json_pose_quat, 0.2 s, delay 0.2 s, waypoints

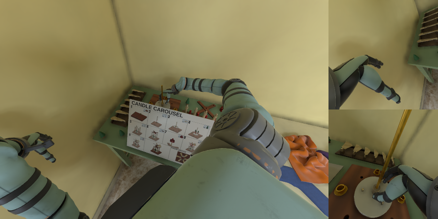R 482 -425 93, -7 40 -91, 99 16 0, 38, tips 12 14 104, 20 64 105, 5 65 105. L 441 154 264, 0 0 -100, -100 0 0, 81, tips 13 10 103, 18 -89 104, 3 -90 105. Base. Head -41 49. Camera 71 -54 667, 47 -43 -77, -66 -75 3
{"right": {"position": [0.482, -0.425, 0.093], "rotation": [0.161, -0.632, -0.746, -0.135], "gripper": 0.038, "thumb": [0.012, 0.014, 0.104], "index": [0.020, 0.064, 0.105], "middle": [0.005, 0.065, 0.105]}, "left": {"position": [0.441, 0.154, 0.264], "rotation": [0.000, 0.707, -0.707, -0.002], "gripper": 0.081, "thumb": [0.013, 0.010, 0.103], "index": [0.018, -0.089, 0.104], "middle": [0.003, -0.090, 0.105]}, "base": [0.000, 0.000, 0.000], "head": [-0.719, 0.850]}

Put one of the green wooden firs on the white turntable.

{"right": {"position": [0.481, -0.458, 0.107], "rotation": [0.167, -0.631, -0.744, -0.139]}, "left": {"rotation": [0.000, 0.707, -0.707, -0.001]}, "head": [-0.707, 0.852]}
